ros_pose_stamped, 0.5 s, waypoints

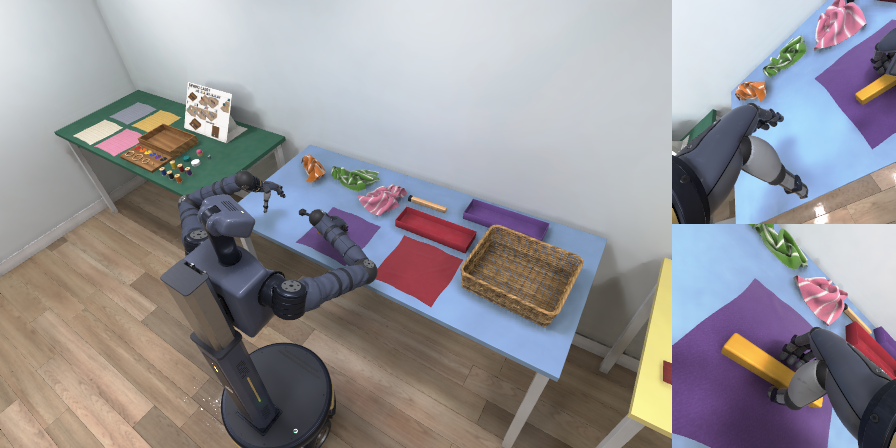R 570 1 23, 0 0 -100, 100 3 0, 45, tips 15 16 125, 21 75 125, 3 75 125, -13 74 122, -28 77 109. L 484 255 172, 0 0 -100, -100 0 0, 96, tips 15 12 123, 21 -106 124, 4 -106 125, -13 -107 122, -28 -104 102. Base. Camera -409 -896 1336, 54 49 -69, 59 -80 -10
right_pose: {position: {x: 0.5704, y: 0.0005, z: 0.0231}, orientation: {x: 0.697, y: 0.717, z: 0.000, w: 0.000}}
right_gripper: {position: 0.0446}
right_thumb: {thumb_x: 0.0154, thumb_y: 0.0156, thumb_z: 0.1246}
right_index: {index_x: 0.0211, index_y: 0.0751, index_z: 0.1255}
right_middle: {middle_x: 0.0033, middle_y: 0.0753, middle_z: 0.1253}
right_ring: {ring_x: -0.0126, ring_y: 0.0745, ring_z: 0.1216}
right_little: {little_x: -0.0281, little_y: 0.0772, little_z: 0.1095}
left_pose: {position: {x: 0.4836, y: 0.2547, z: 0.1722}, orientation: {x: 0.707, y: -0.707, z: -0.001, w: 0.001}}
left_gripper: {position: 0.0960}
left_thumb: {thumb_x: 0.0150, thumb_y: 0.0120, thumb_z: 0.1231}
left_index: {index_x: 0.0211, index_y: -0.1056, index_z: 0.1242}
left_middle: {middle_x: 0.0040, middle_y: -0.1062, middle_z: 0.1253}
left_ring: {ring_x: -0.0126, ring_y: -0.1069, ring_z: 0.1215}
left_little: {little_x: -0.0282, little_y: -0.1044, little_z: 0.1022}
base: {forward: 0.0000, left: 0.0000, turn_left: 0.000}

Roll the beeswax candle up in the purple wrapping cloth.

right_pose: {position: {x: 0.5693, y: -0.0002, z: 0.0339}, orientation: {x: 0.697, y: 0.717, z: 0.000, w: 0.000}}
right_gripper: {position: 0.0437}
right_thumb: {thumb_x: 0.0149, thumb_y: 0.0176, thumb_z: 0.1246}
right_index: {index_x: 0.0211, index_y: 0.0760, index_z: 0.1255}
right_middle: {middle_x: 0.0043, middle_y: 0.0763, middle_z: 0.1253}
right_ring: {ring_x: -0.0126, ring_y: 0.0768, ring_z: 0.1214}
right_little: {little_x: -0.0276, little_y: 0.0789, little_z: 0.1094}
left_pose: {position: {x: 0.4831, y: 0.2478, z: 0.1640}, orientation: {x: 0.707, y: -0.707, z: -0.001, w: 0.001}}
left_gripper: {position: 0.0865}
left_thumb: {thumb_x: 0.0150, thumb_y: 0.0025, thumb_z: 0.1241}
left_index: {index_x: 0.0211, index_y: -0.0956, index_z: 0.1252}
left_middle: {middle_x: 0.0040, middle_y: -0.0962, middle_z: 0.1253}
left_ring: {ring_x: -0.0126, ring_y: -0.0964, ring_z: 0.1215}
left_little: {little_x: -0.0281, little_y: -0.0969, little_z: 0.1062}
